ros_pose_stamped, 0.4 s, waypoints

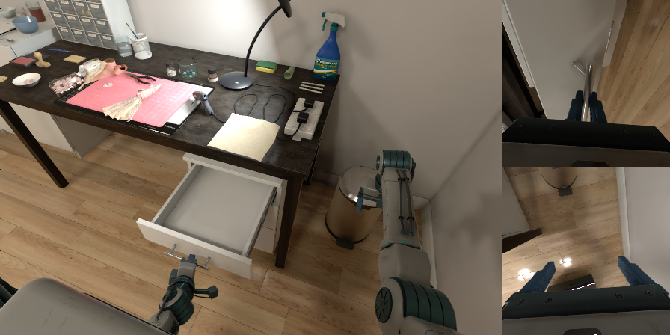R 714 -168 669, -1 -16 -99, -14 -98 16, 110. L 430 358 511, 77 34 -54, -57 0 -82, 12. Head 21 46. Camera 131 32 1371, 64 25 -72, 36 -93 0
right_pose: {position: {x: 0.7136, y: -0.1677, z: 0.6692}, orientation: {x: 0.994, y: -0.070, z: 0.000, w: 0.080}}
right_gripper: {position: 0.1100}
left_pose: {position: {x: 0.4304, y: 0.3577, z: 0.5112}, orientation: {x: -0.675, y: 0.561, z: -0.215, w: 0.429}}
left_gripper: {position: 0.0118}
head: {pan: 0.367, tilt: 0.804}

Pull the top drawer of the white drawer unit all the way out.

right_pose: {position: {x: 0.7131, y: -0.1684, z: 0.6696}, orientation: {x: 0.994, y: -0.070, z: 0.000, w: 0.080}}
left_pose: {position: {x: 0.3411, y: 0.3547, z: 0.5140}, orientation: {x: -0.678, y: 0.558, z: -0.218, w: 0.426}}
left_gripper: {position: 0.0079}
